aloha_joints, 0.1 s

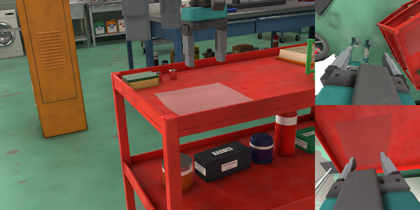R joints -35 125 16 91 120 -69 54, 444 -434 922, 0 0 -100, -69 -73 0, 74. L joints 114 0 -89 78 113 -96 79, 403 -74 1046, 0 0 -100, 0 -100 0, 94. Torso joints 123. Camera 215 338 1094, 40 -85 -33, -91 -40 -7
[1.987, 0.007, -1.545, 1.353, 1.972, -1.683, 1.376, 1.00, -0.606, 2.188, 0.287, 1.587, 2.102, -1.202, 0.947, 0.79, 0.123]

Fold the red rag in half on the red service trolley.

[1.987, 0.007, -1.545, 1.353, 1.973, -1.684, 1.376, 1.00, -0.664, 2.204, 0.304, 1.526, 2.127, -1.181, 0.976, 0.79, 0.123]
